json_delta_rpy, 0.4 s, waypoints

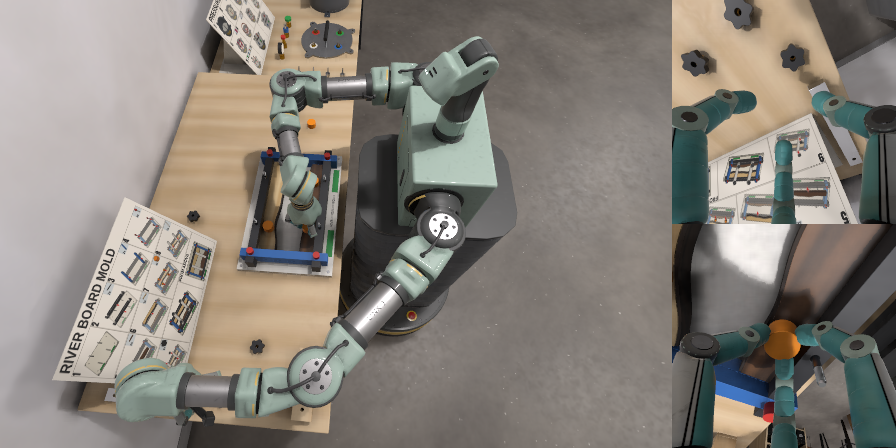R 355 86 69, 0 0 -100, -100 1 0, 24, tips 0 -22 146, 17 10 146, -16 10 146. L 550 545 148, 0 0 -100, 3 100 0, 56, tips 0 36 147, 31 -18 147, -31 -18 147. Base. Camera 228 521 1002, 4 -43 -90, -100 -7 -1

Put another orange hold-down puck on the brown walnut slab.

{"right": {"position": {"x": -3.3, "y": 1.1, "z": -3.5}, "grip": 0.07, "thumb": {"thumb_x": 0.0, "thumb_y": 30.4, "thumb_z": -17.6}, "index": {"index_x": -35.2, "index_y": -22.6, "index_z": -30.0}, "middle": {"middle_x": 35.7, "middle_y": -21.2, "middle_z": -29.9}}, "left": {"position": {"x": -0.1, "y": 0.0, "z": 0.0}, "thumb": {"thumb_x": 0.0, "thumb_y": -0.3, "thumb_z": 0.0}, "index": {"index_x": -0.2, "index_y": -0.1, "index_z": 0.0}, "middle": {"middle_x": 0.5, "middle_y": 0.1, "middle_z": -0.1}}}
